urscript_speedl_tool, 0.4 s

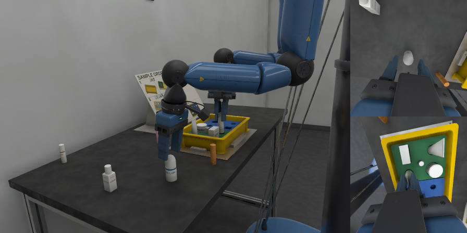R 157 281 977, -9 99 -14, -85 0 53, 15. L -34 295 711, -14 99 9, 54 0 84, 54. Base. Camera 1167, -2 26 96, 100 6 0

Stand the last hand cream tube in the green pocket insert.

speedl(in_tool([-0.008, 0.001, 0.040, 0.00, 0.00, 0.00]), a=5) # right
rq_move(177) # right
speedl(in_tool([-0.013, 0.000, 0.078, 0.00, 0.00, 0.00]), a=5) # left
rq_move(217) # left
set_base([0.000, 0.000, 0.000])
